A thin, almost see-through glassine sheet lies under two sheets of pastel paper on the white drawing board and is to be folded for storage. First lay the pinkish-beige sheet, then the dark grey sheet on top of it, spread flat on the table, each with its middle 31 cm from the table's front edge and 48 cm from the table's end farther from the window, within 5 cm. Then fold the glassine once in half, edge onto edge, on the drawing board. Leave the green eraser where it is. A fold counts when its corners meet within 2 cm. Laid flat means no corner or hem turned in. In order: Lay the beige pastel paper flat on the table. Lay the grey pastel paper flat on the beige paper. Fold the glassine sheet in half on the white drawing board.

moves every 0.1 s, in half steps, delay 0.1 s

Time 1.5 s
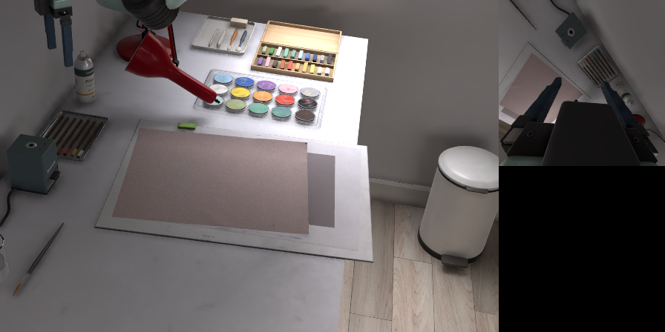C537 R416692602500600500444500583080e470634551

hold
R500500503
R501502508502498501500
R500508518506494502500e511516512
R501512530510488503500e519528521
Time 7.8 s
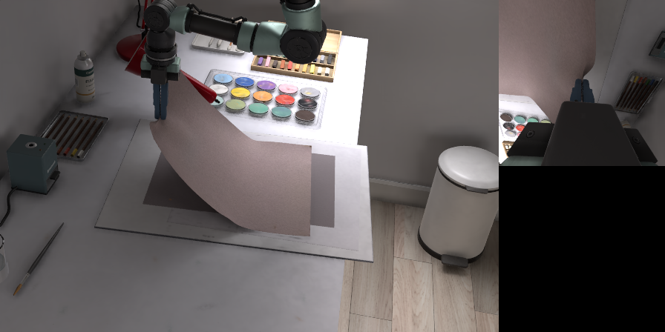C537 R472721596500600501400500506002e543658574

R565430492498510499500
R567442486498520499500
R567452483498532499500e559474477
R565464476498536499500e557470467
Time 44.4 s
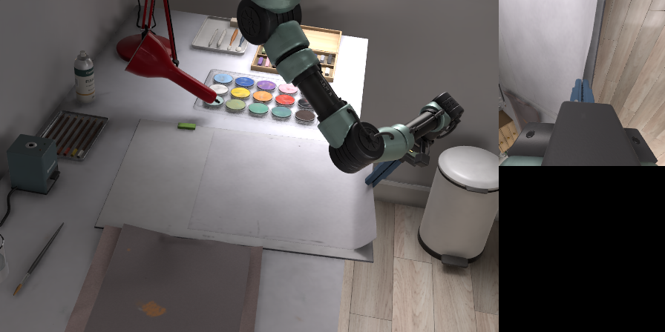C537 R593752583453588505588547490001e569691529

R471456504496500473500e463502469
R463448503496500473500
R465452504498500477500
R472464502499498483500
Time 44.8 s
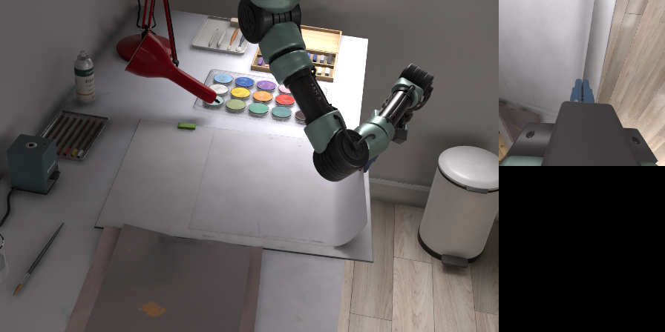C537 R586742584473596503596527489001e561691522

R484480500498498490500
R494494500500500497500
hold
hold
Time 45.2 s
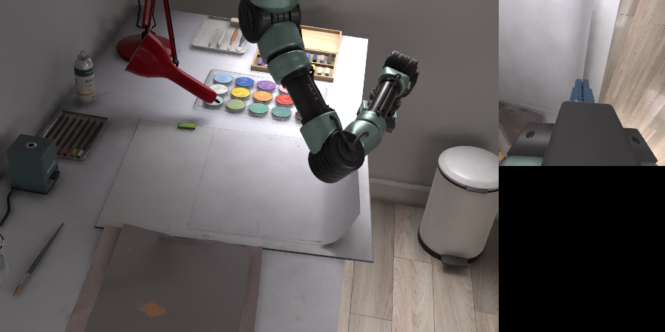C537 R583738584479598502597521489001e558690519

hold
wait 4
Re497492500
Re494486500
R501502498e494482500
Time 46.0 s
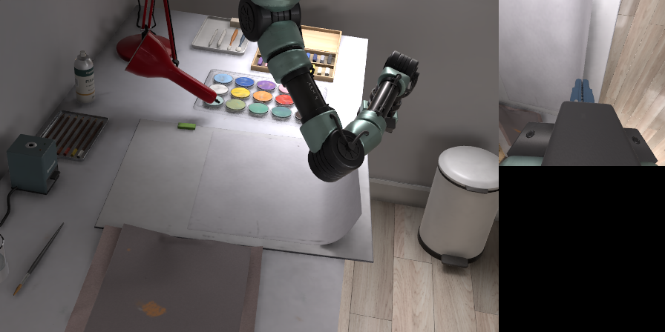C537 R583738584479598502597521489001e558690519

Re493480499
R500502500e492476501
Re490472502
Re490470502
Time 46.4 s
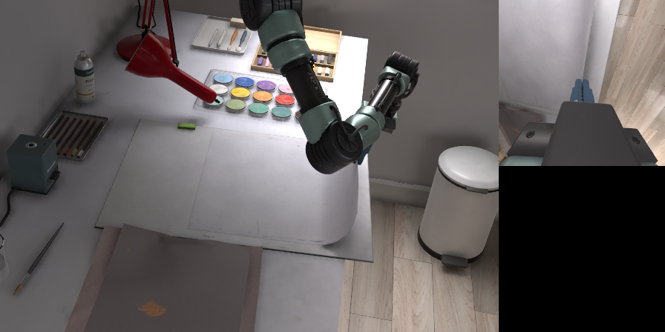C537 R583738584479598502597521489001e557685519

Re492468504
Re492468504
Re492468504
Re493468505
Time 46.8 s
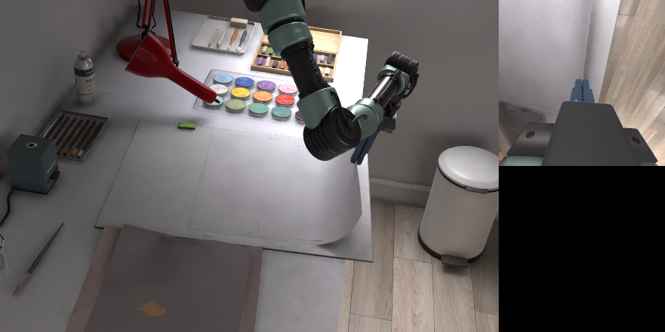C537 R583738584479598502597521489001e555678520

Re493468505
Re495468506
Re495468506
R500498500e496470505
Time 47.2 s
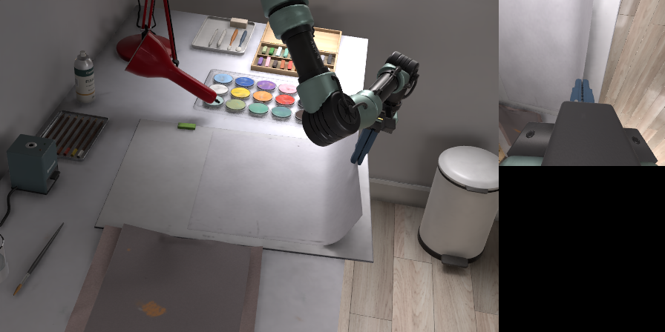C537 R583738584479598502597521489001e554671521

Re496476505
Re499480504
Re499484504
R502498501
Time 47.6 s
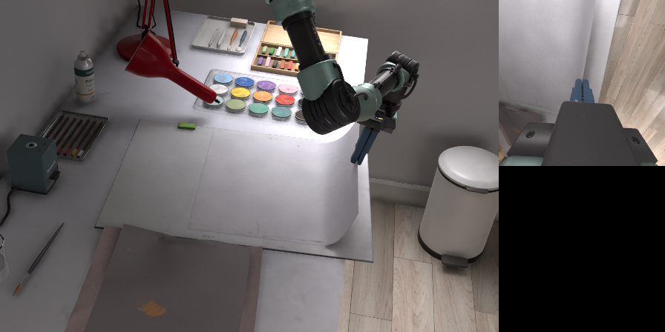C537 R583738584479598502597521489001e553666522

Re499494502
hold
hold
hold
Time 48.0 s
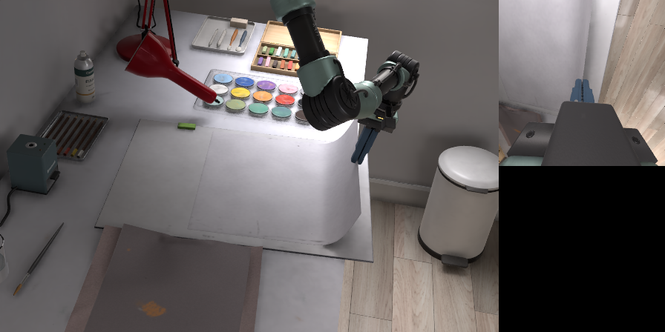C537 R584738584479598502597521489001e553664523

hold
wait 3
R497498500
R483486501500500494500
R469472503499500492500
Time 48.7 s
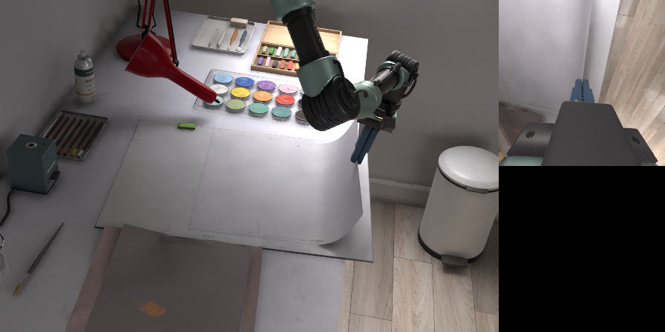C537 R583737584480598502597520489001e553664523

R455458504498500487500
R441450505497500485500
R430454506499500486500
R421464506499500492500
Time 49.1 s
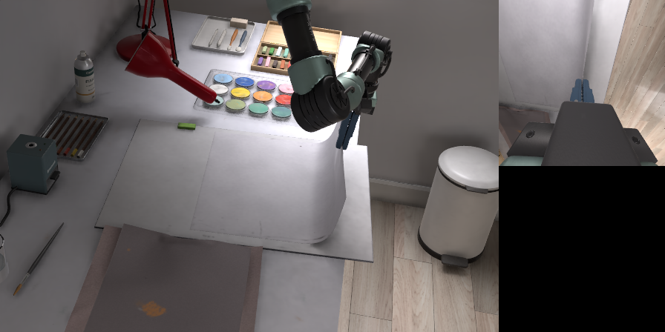C537 R572728585491600501599510489001e547661517

R417482508
R414498508500498500500
R415516507
R415530507500500503500e479504497
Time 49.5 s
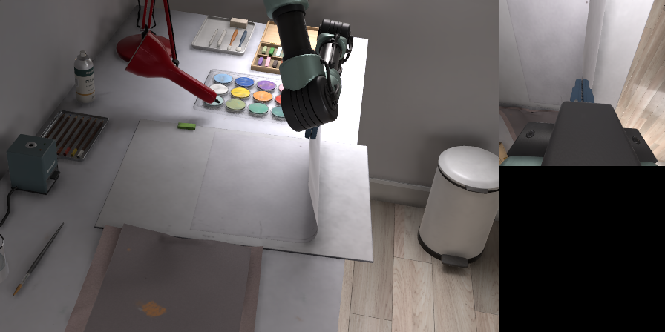C537 R553725587494600501599506489001e542659513

R421540506500500497500e480508502
R427544506499500492500
R432546506499500486500
R438546505498500480500
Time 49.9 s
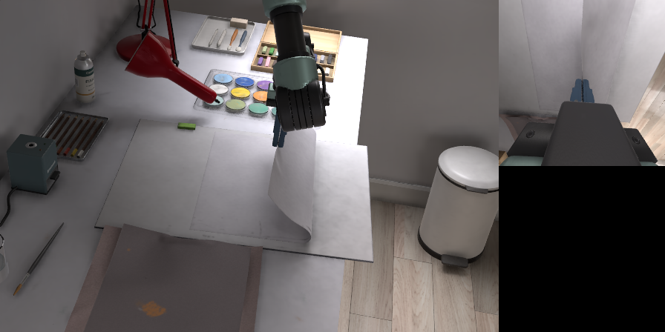C537 R536734589498600500599502489001e538661514

R445544506498500472500
R449542504497500466500
R452538504496500465500
R454534505496500465500
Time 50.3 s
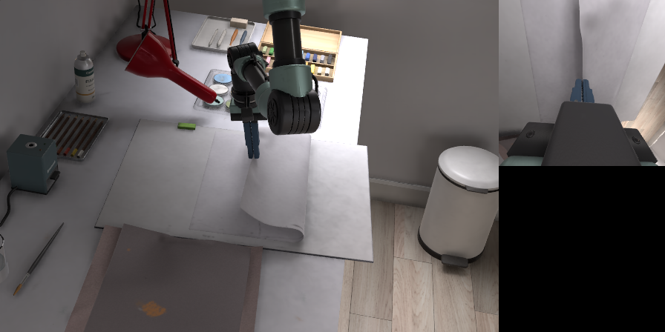C537 R524744590520598497597480489001e536668520

R456528505497500466500
R459522505497500469500
R461520503497500469500
R461518503497500469500
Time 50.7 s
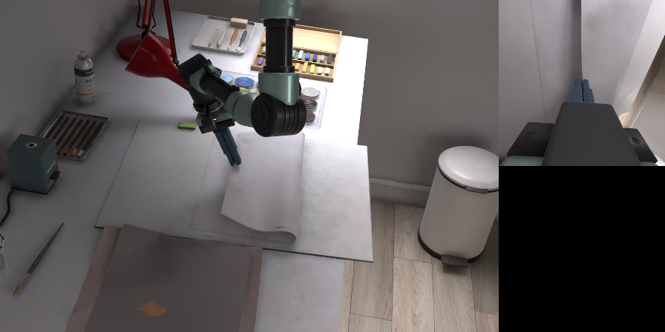C537 R515750591544590495589456490001e531678533

R462516505498500472500
R469514503498500477500
R483508501498500487500e478510532
hold
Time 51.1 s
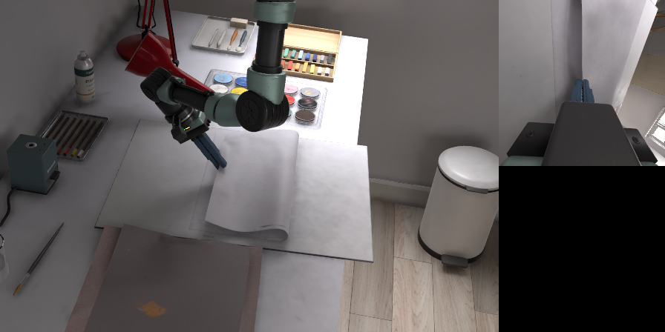C537 R507753592561579494578438491001e524684548

hold
hold
hold
hold
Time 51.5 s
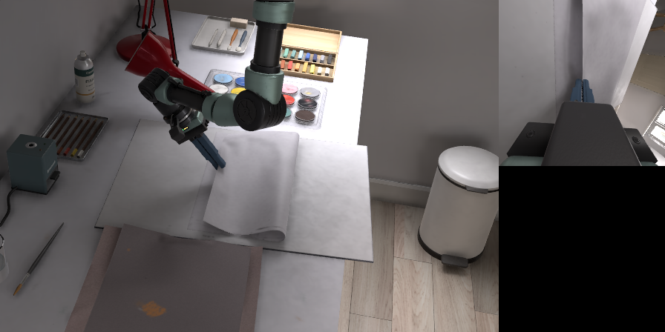C537 R507753592561579493578438492001e523684548

hold
hold
R497500500
R489504501498500496500
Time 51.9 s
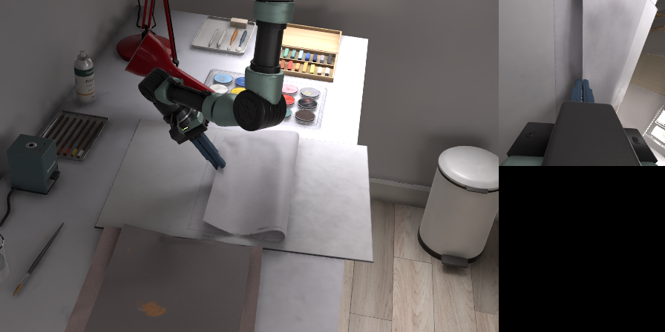C537 R507753592561579493578438492001e523684548

R483506501499502492500
R479508500499502489500e474506530
R479510500499502489500e468504525
R482510503499500492500e471502522
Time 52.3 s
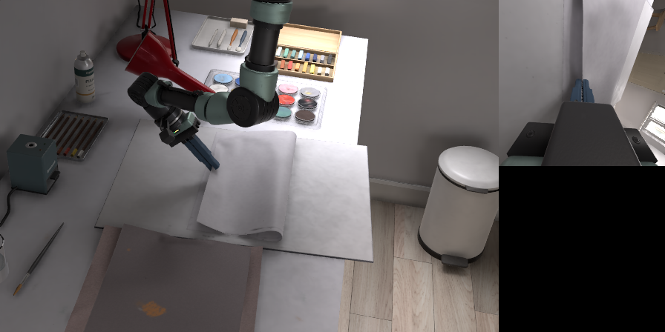C537 R503755592566574492574433491001e520686554

R483510504500500494500e477500517
R483510501500500497500e480500517
R486510501500500497500e484500515
Re489500509
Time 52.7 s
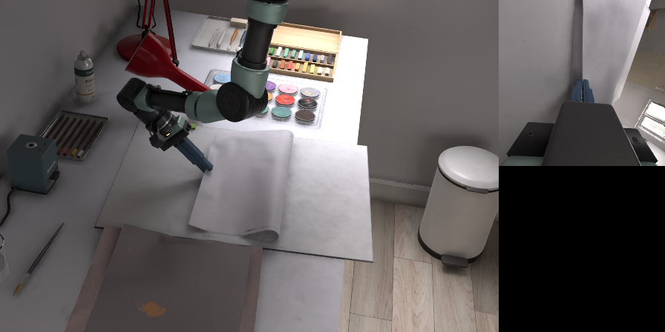C537 R500757593570571492571430492001e515686559

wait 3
R500500500
hold
hold
R503496500
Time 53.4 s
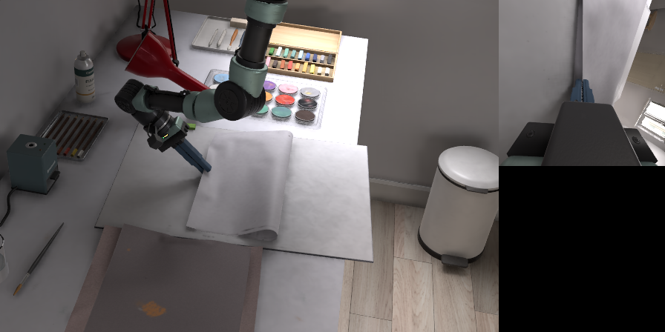C537 R499757593570571492570429492001e514686560

R508492499500500500511
R511490499
R510490498498500499515
hold
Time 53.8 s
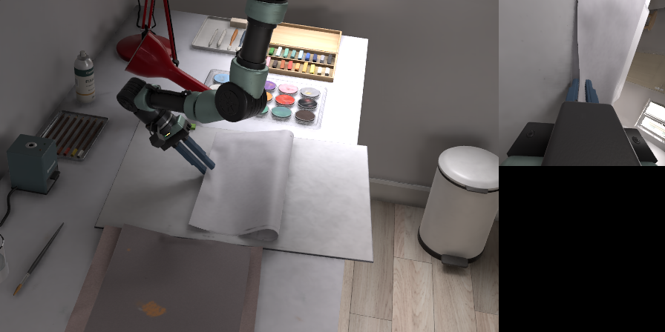C537 R501756593570571492571430492012e514686557

R503498500
hold
R498500499e495500493
R487500500e487498497
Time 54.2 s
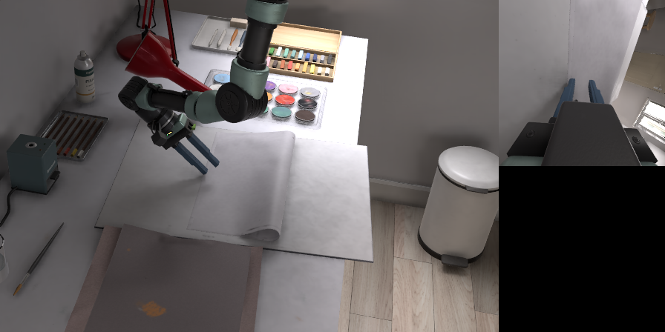C537 R501755593570571491570429492026e514686557

R477500502e480498504
R472498505e475496508
R468494504502500501500e472494502
R465484504502500507500e475492489
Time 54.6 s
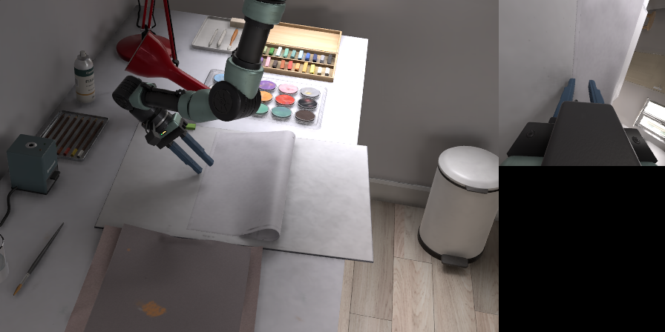C537 R497755593570570491570429492026e510685557

R466470503501500514500e482490472
R475446502502500523500e497488448
R490426499504500529508e508482428
R504422498503500534500e510474417
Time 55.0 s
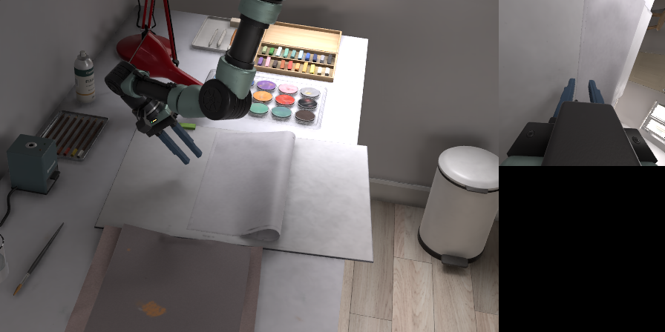C537 R490748594563578492577437491026e507683551

R514426499504500535512e502464415
R521428500504500535500e495456417
R525428498503500534504e497458429
R523440498502498528500e505470454
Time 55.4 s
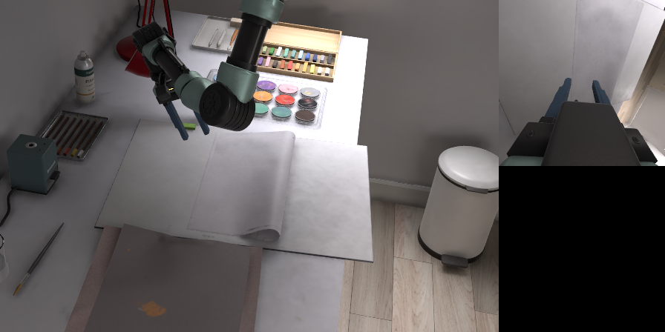C537 R492731594539592495591461489042e507675533

R517456499503498521500
R508476499502500510500
hold
hold
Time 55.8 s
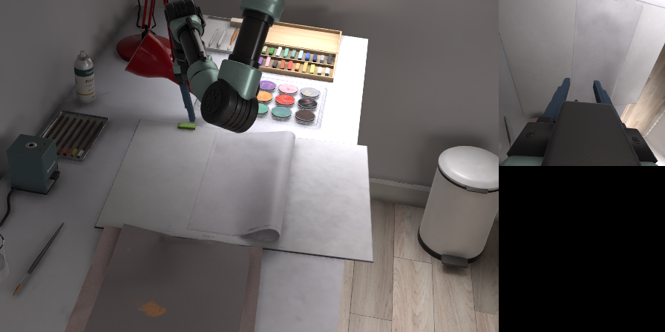C537 R496721593523597497597477489046e508671525

hold
hold
hold
hold
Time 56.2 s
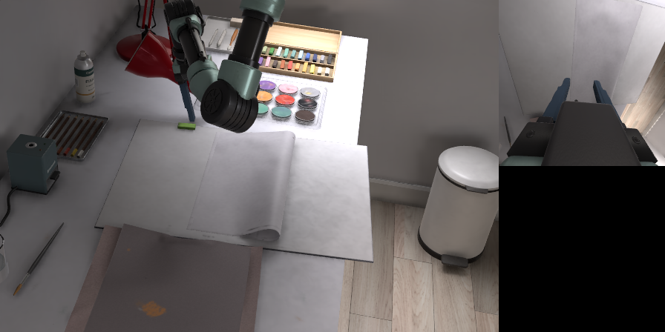C537 R496721593524597497596476489046e508671526

hold
hold
hold
hold
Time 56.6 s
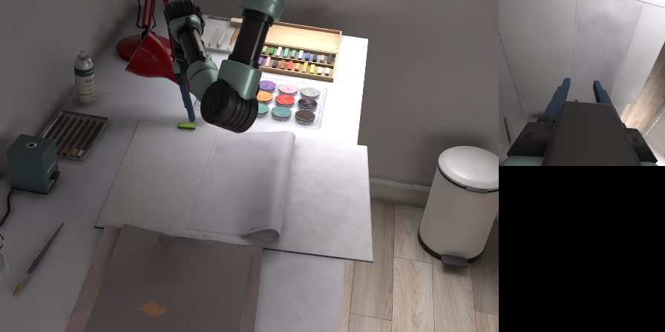C537 R496721593524597497596476489046e508671526

hold
hold
hold
hold
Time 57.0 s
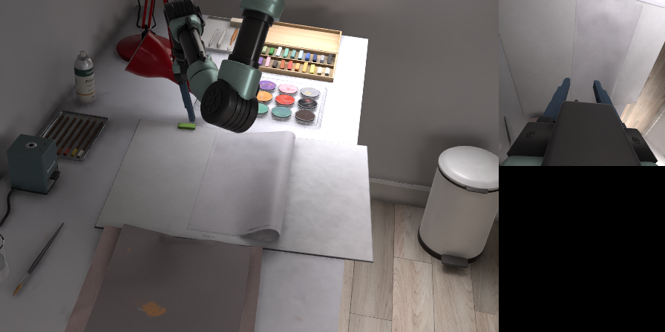C537 R496721593524597497596476489046e508671526

done
